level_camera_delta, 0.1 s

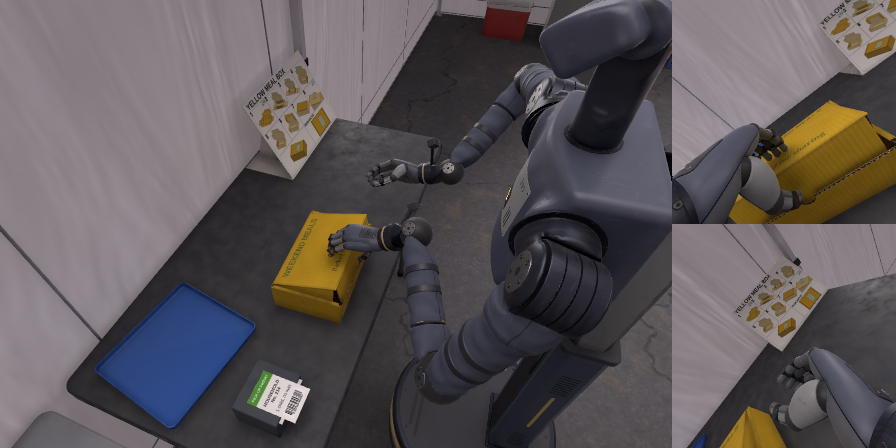R 88 846 958, -91 24 -33, -29 19 94, 28, tips 15 25 125, 21 68 126, 4 68 125, -13 68 121, -28 71 109. L 9 872 706, -33 94 12, 88 35 -31, 58, tips 15 -10 125, 21 -84 125, 4 -83 126, -13 -84 122, -28 -85 109. Base. Camera 1759, -2 73 68, 100 3 0

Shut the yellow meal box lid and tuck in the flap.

R500500500500500500499t500500500m500500500r500500500l500500500 L500500501500500499499t500500500i500500500m500500500r500500500l500501500 B500500500
